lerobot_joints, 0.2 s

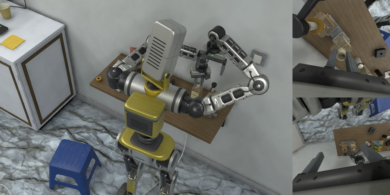R joints 146 53 -87 114 -35 115 -104, 233 -205 516, 0 0 -100, 0 100 0, 110. L joints 100 -11 -108 67 107 -76 104, 431 -117 197, 0 0 -100, -51 86 0, 26. Torso joints 471. Base. Camera -1051 -462 1660, 62 29 -73, 44 -90 2
{"right_j1.pos": 145.9, "right_j2.pos": 53.0, "right_j3.pos": -86.7, "right_j4.pos": 114.3, "right_j5.pos": -35.2, "right_j6.pos": 115.3, "right_j7.pos": -104.4, "right_grip.pos": 100, "left_j1.pos": 100.1, "left_j2.pos": -10.8, "left_j3.pos": -107.9, "left_j4.pos": 66.9, "left_j5.pos": 107.5, "left_j6.pos": -76.3, "left_j7.pos": 104.3, "left_grip.pos": 23, "t1.pos": 470.8, "forward.pos": 0.0, "left.pos": 0.0, "turn_left.pos": 0.0}

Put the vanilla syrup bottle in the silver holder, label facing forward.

{"right_j1.pos": 145.9, "right_j2.pos": 53.0, "right_j3.pos": -86.7, "right_j4.pos": 114.3, "right_j5.pos": -35.2, "right_j6.pos": 115.3, "right_j7.pos": -104.4, "right_grip.pos": 100, "left_j1.pos": 98.6, "left_j2.pos": -11.1, "left_j3.pos": -108.7, "left_j4.pos": 66.6, "left_j5.pos": 106.3, "left_j6.pos": -75.2, "left_j7.pos": 104.5, "left_grip.pos": 0, "t1.pos": 470.9, "forward.pos": -0.1, "left.pos": 0.0, "turn_left.pos": 0.0}
